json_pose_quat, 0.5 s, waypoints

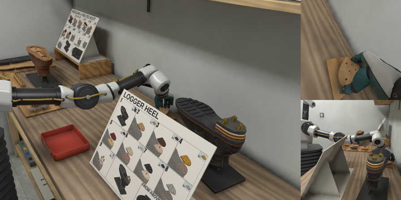R 562 -675 33, 1 0 -100, 100 -4 1, 89, tips 17 -5 124, 21 100 126, 4 97 125, -13 107 122, -28 104 102. Base. Camera -579 -881 658, 88 20 -44, 24 -97 4
{"arm": {"position": [0.562, -0.675, 0.033], "rotation": [0.005, 0.722, 0.692, 0.003], "gripper": 0.089, "thumb": [0.017, -0.005, 0.124], "index": [0.021, 0.100, 0.126], "middle": [0.004, 0.097, 0.125], "ring": [-0.013, 0.107, 0.122], "little": [-0.028, 0.104, 0.102]}, "base": [0.000, 0.000, 0.000]}

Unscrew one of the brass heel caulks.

{"arm": {"position": [0.561, -0.675, 0.034], "gripper": 0.096, "thumb": [0.017, -0.012, 0.123], "index": [0.021, 0.101, 0.126], "middle": [0.004, 0.105, 0.125]}, "base": [0.000, 0.000, 0.001]}
